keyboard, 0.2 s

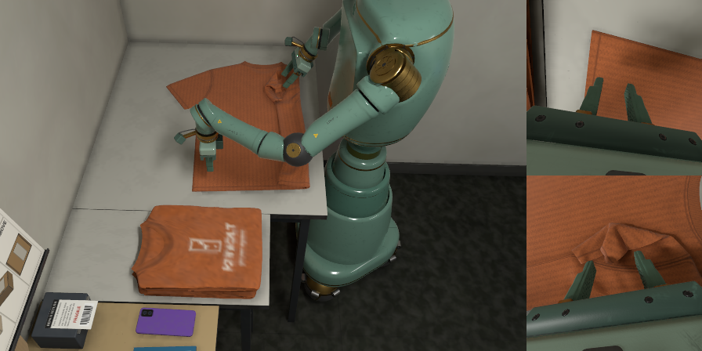R 109 1189 1520, -54 84 -2, -5 0 100, 60. L -147 1175 1069, 0 100 1, -5 -1 100, 34. Base. Camera 1255, 1 76 65, 100 -2 0

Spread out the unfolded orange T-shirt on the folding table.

R> d9 s1 B 10 -1 0.0
